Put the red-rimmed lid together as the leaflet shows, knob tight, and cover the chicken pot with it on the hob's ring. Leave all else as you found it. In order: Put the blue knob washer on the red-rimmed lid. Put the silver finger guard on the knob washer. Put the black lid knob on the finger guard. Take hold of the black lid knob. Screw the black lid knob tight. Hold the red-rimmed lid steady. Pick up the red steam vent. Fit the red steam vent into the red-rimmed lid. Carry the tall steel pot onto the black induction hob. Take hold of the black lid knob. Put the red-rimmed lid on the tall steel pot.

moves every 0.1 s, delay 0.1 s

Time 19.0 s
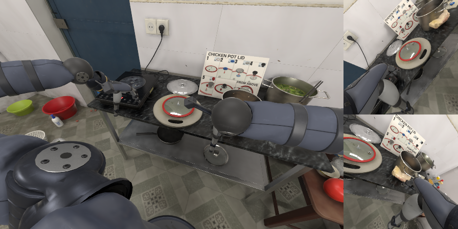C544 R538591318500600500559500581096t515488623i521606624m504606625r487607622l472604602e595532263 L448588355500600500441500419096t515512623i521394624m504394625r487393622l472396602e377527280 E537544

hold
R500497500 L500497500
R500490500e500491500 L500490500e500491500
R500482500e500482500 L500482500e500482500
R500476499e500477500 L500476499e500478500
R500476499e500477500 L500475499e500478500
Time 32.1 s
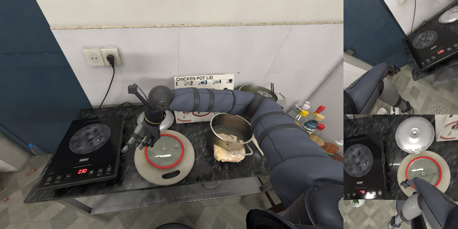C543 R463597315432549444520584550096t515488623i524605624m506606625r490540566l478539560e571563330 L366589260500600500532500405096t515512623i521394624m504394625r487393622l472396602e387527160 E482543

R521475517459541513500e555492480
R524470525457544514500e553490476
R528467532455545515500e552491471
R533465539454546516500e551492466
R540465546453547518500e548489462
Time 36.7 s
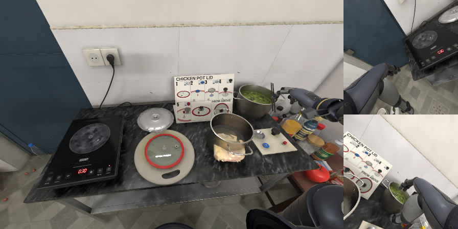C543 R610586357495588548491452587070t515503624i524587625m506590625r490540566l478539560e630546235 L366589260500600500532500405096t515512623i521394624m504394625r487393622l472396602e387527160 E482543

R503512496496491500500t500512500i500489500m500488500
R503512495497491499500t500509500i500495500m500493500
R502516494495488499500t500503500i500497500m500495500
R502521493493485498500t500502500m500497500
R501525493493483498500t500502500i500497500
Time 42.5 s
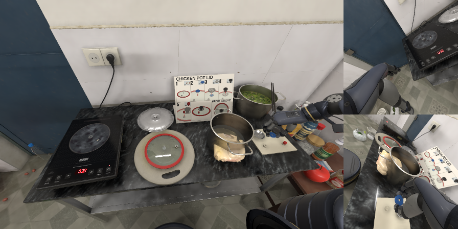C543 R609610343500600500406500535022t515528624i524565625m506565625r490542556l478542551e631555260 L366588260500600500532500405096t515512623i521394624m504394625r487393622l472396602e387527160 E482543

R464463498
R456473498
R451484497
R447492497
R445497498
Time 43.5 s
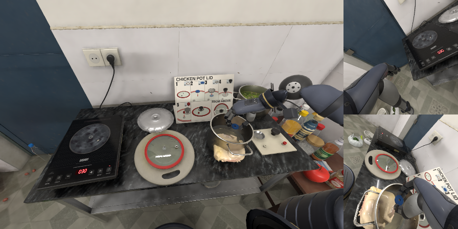C543 R556597340501600500407501535022t515528624i524565625m506565625r490542556l478542551e629553273 L366589260500600500532500405096t515512623i521394624m504394625r487393622l472396602e387527160 E482543

R446501497
R446504497
R446507497
R446512497
R447516498
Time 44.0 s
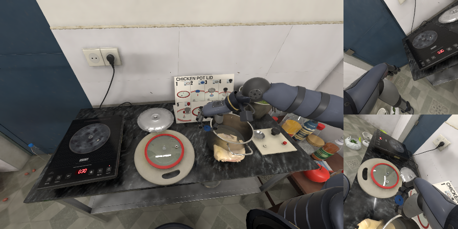C543 R527600338501600500406501535022t515528624i524565625m506565625r490542556l478542551e620551294 L366589260500600500532500405096t515512623i521394624m504394625r487393622l472396602e387527160 E482543

R449519498e471498541
R451522499e468500541
R453524499e466503538
R456527499501501501500e464507535
R461527500e466510528 Le499503500
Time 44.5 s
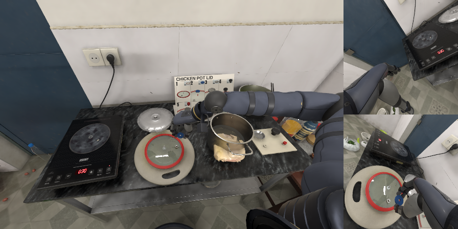C543 R503611337500600499406501535022t515528624i524565625m506565625r490542556l478542551e606551312 L366589260500600500532500405096t515512623i521394624m504394625r487393622l472396602e387527160 E482543

R467525499
R474522499
R481520498
R489517499
R496514500
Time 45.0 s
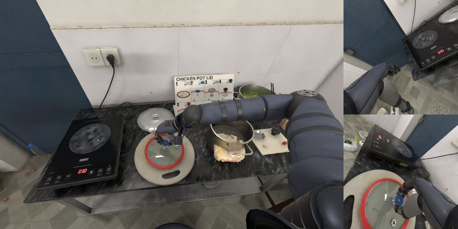C543 R488624336500600500407500536022t515528624i524565625m506565625r490542556l478542551e589559323 L366589260500600500532500405096t515512623i521394624m504394625r487393622l472396602e386528159 E482543

R499508500
hold
R500500500
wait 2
R500501499
R499502499
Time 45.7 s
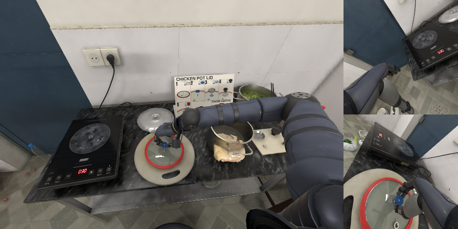C543 R487626336500600500407500536022t515528624i524565625m506565625r490542556l478542551e589560324 L366589260500600500532500405096t515512623i521394624m504394625r487393622l472396602e386528159 E482543

R499503499
R499504500
R499505500
R500506500
R500505500
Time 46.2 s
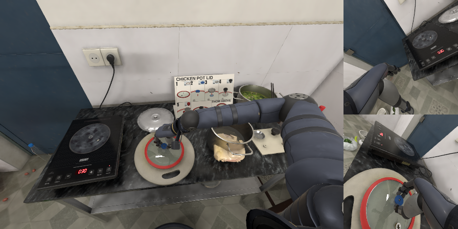C543 R487628336500600500407500536022t515528624i524565625m506565625r490542556l478542551e588561324 L366589260500600500532500405096t515512623i521394624m504394625r487393622l472396602e386528159 E482543

R500504500
hold
Rt501511497m500499500r500501500
R500500500t501509498m500502501
hold
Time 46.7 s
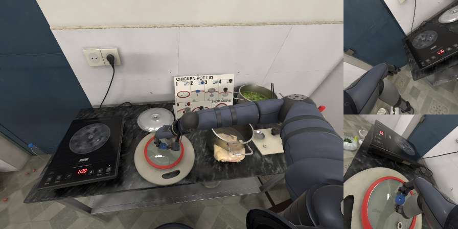C543 R487630336500600500407500536018t514530624i524565625m506561624r490543556l478542551e588562324 L366589260500600500532500405096t515512623i521394624m504394625r487393622l472396602e386528159 E482543

Rm500501500
Rt501505499i499496499
R500499500t500501500i500499500m500499500
Rt500499500i500501500m500501500
R500498500t500497500i500502500m500502500
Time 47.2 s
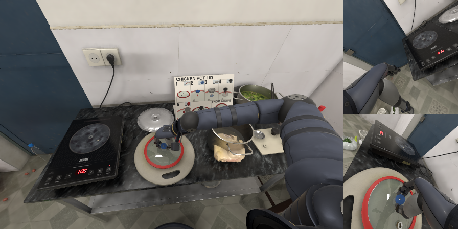C543 R487629336500600500407500536020t513529624i524567625m506562624r490543556l478542551e588562324 L366589260500600500532500405096t515512623i521394624m504394625r487393622l472396602e386528159 E482543

R501495500t500496500i500503500m500504500
R503487500t501494500i500506500m500508500r500499501l500499501
R508478500500502500500t501486500i500514500m500516501r500500503
R515471502500509500500t501479500i500520500m500523501r500499504l501498505
R523468504500515500500i500515500r500499503l501499504e520485488
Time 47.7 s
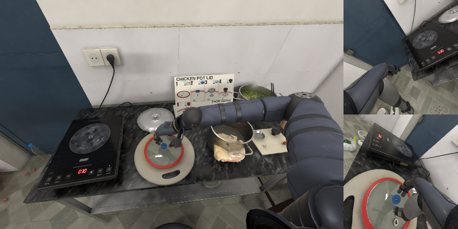C543 R489623336500600500408500539042t514519624i524577626m506575625r490543558l478541552e590559323 L366589260500600500532500405096t515512623i521394624m504394625r487393622l472396602e386528159 E482543

R528465505500517500500r500498506l501498504e522483485
R530463505500518500500i500502500l501498503e524483483
R531463506500519500500r500499505l501499503
R532465506499519499500r500500502l500500502
R533466507499518499500
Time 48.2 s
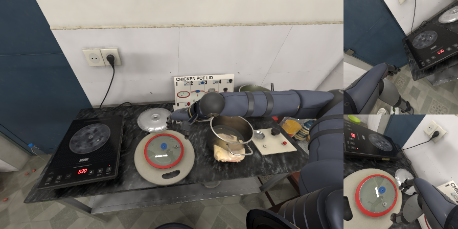C543 R506602339499600500428499569069t514504624i524589626m506589625r490540565l479538558e605550312 L366589260500600500532500405096t515512623i521394624m504394625r487393622l472396602e386528159 E482543

R535467507500518499500r500500501l500501501
R537470506500518500500
R539473507500518500500
R542476508499519499500
R544480508499519499500
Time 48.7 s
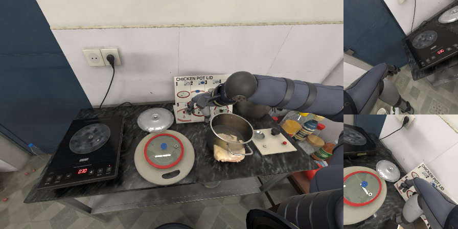C543 R524587343499600501452499588070t514504624i524589626m506589625r490540566l479539559e614548302 L366589260500600500532500405096t515512623i521394624m504394625r487393622l472396602e386528159 E482543

R545486509500518500500
R547492509500518500500
R548496509500519499500
R547499509500519499500
R547502509500518499500
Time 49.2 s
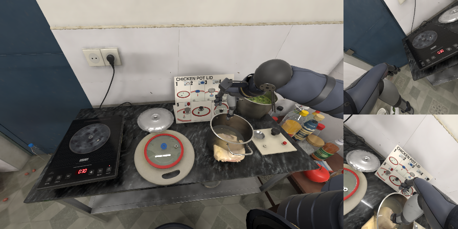C543 R549582348500600501485499599070t514504624i524589626m506589625r490540566l479539559e623549288 L366589260500600500532500405096t515512623i521394624m504394625r487393622l472396602e386528159 E482543

R548505509500518500500
R547508508500519500500
R546512507500519499500e506507479
R544517506500518499500e505508482 Le501498500
R542522506500518500500
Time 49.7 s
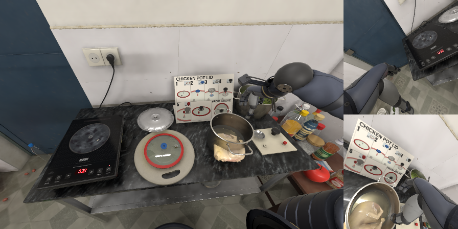C543 R577587352500600500523500597070t514504624i524589626m506589625r490540566l479539559e629553273 L366588260500600500532500405096t515512623i521394624m504394625r487393622l472396602e387528159 E482543

R538527508500519500500
R535532507500519499500
R533533507500518499500
R533534506500518499500
R533535505500519500500
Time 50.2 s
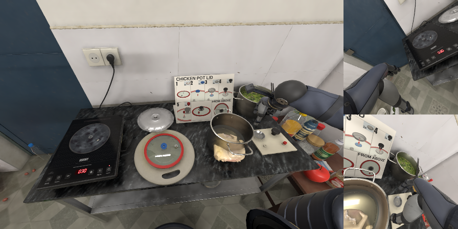C543 R596604356500600500555500584070t514504624i524589626m506589625r490540566l479539559e630553269 L366589260500600500532500405096t515512623i521394624m504394625r487393622l472396602e387527160 E482543

R532535505501519500500
R529533506501518499500
R526530505500518499500
R521526504500519500500
R517523503500517500500
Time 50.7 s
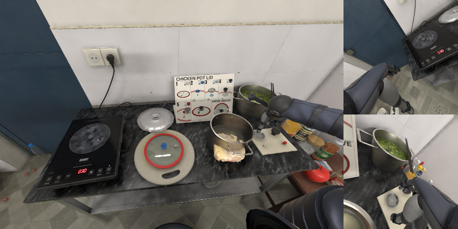C543 R610620359500600500578500563069t514504624i524589626m506589625r490540566l479539559e629553273 L366589260500600500532500405096t515512623i521394624m504394625r487393622l472396602e387527159 E482543

R512521502500512500500
R507516502500508499500
R503508501
R500502500500501500500
hold
